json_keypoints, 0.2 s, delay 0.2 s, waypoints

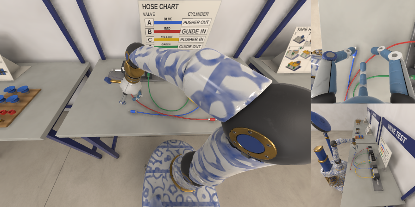R 357 292 101, 10 34 -94, 92 -39 -4, 44, tips 0 -30 147, 26 15 146, -26 15 146. Base. Head 0 53. Camera 14 151 505, 61 0 -79, 0 -100 0
{"arm": {"points": [345.0, 251.8, 213.8, 327.9, 304.6, 102.7, 387.1, 279.7, 100.3], "thumb": [0.0, -29.9, 146.6], "index": [26.1, 15.3, 146.2], "middle": [-26.2, 15.2, 146.2]}, "base": [0.0, 0.0, 0.000], "head": [0.001, 0.918]}

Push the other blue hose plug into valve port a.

{"arm": {"points": [326.5, 242.6, 202.0, 301.1, 291.7, 90.7, 363.4, 275.5, 88.0], "thumb": [0.0, -30.0, 146.6], "middle": [-26.4, 15.2, 146.2]}, "base": [0.2, 0.0, -0.001]}
